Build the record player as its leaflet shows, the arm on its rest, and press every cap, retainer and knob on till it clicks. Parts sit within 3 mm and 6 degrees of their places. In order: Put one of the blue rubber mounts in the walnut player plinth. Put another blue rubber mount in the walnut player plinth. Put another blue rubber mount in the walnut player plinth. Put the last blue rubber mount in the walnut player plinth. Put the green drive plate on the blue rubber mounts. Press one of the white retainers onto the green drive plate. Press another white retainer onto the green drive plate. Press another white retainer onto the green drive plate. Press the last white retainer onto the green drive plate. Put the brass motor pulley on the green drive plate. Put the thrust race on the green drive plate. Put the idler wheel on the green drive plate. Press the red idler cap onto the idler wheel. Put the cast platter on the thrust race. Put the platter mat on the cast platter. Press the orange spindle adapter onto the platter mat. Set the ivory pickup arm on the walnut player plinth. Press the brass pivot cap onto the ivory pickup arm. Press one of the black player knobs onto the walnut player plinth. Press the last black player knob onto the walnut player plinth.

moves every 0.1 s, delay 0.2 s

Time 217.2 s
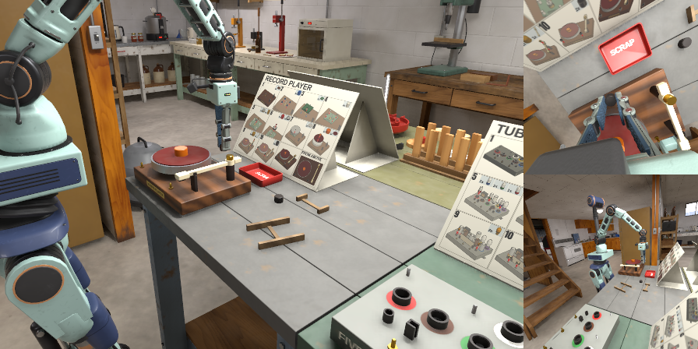C524 R471590523501600500544500410022e431461466

R466489456499517501500
R466494455499516501500
R467499456499514501500
R469505459499510501500
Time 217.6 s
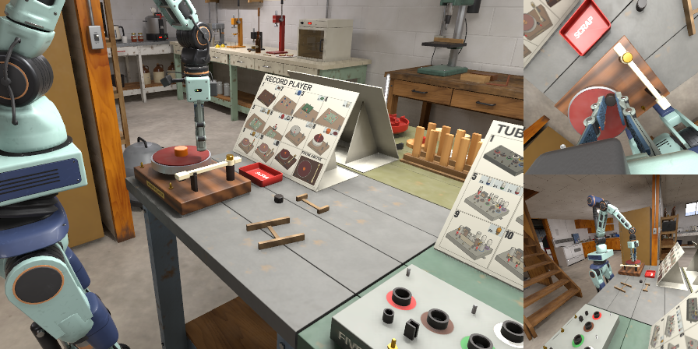C524 R455583501500600500516500401022e414449457

R472511463499506501500
R482514476
R491513488
R496507495
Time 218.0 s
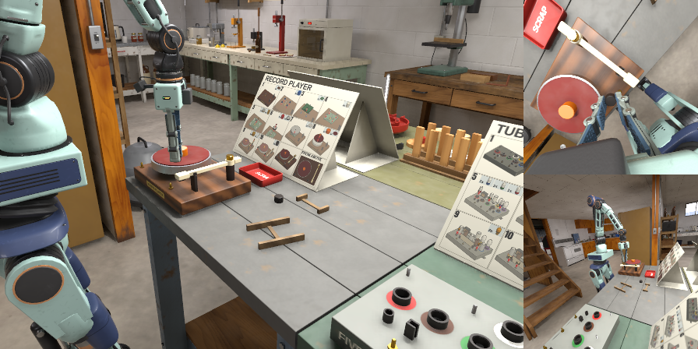C524 R442585483500600500501500400022e402444452

R499502498
hold
hold
hold
